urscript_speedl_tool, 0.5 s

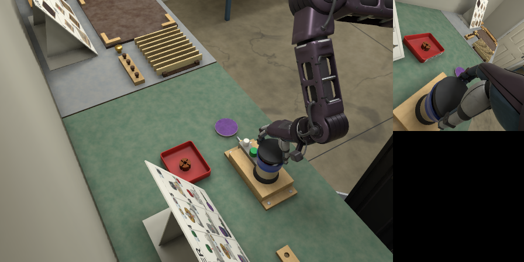R 201 710 510, 0 100 0, -65 0 76, 71, tips 13 -3 105, 19 81 105, 5 80 105, -8 36 47, -18 35 43. Base. Camera 861, 0 78 63, 100 0 0

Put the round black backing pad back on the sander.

speedl(in_tool([0.002, 0.003, -0.003, 0.00, 0.00, -0.01]), a=5)
rq_move(7)
set_thumb([-0.007, -0.040, -0.006])
set_index([0.002, 0.027, -0.003])
set_middle([-0.001, 0.032, 0.000])
set_ring([0.000, 0.000, 0.000])
set_little([0.000, 0.000, 0.000])
set_base([0.000, 0.000, 0.000])
